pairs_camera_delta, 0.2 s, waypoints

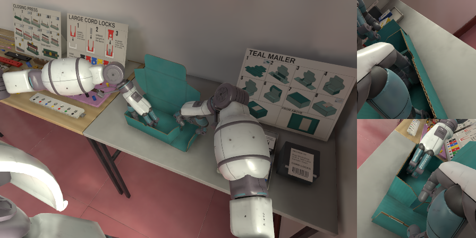R 49 37 866, -4 62 78, -85 -43 30, 32, tips 22 23 139, 23 96 141, 8 55 93. L -159 14 967, 4 63 78, -85 -38 36, 58, tips 21 -18 154, 30 -97 154, 6 -96 154. Base. Camera 1548, -3 -67 -74

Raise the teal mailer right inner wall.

R: position x=+1 y=+2 z=+5 rotation rx=+0.1 ry=-0.6 rz=+0.3 grip=+1 thumb thumb_x=+0 thumb_y=-1 thumb_z=+1 index index_x=+0 index_y=+0 index_z=+1 middle middle_x=+0 middle_y=+0 middle_z=+0 | L: position x=+0 y=+11 z=+11 rotation rx=+1.0 ry=-1.2 rz=+0.8 grip=+9 thumb thumb_x=+1 thumb_y=+1 thumb_z=+0 index index_x=+1 index_y=-18 index_z=+1 middle middle_x=+0 middle_y=+0 middle_z=+0 | base forward=+0 left=+0 turn_left=+0.0
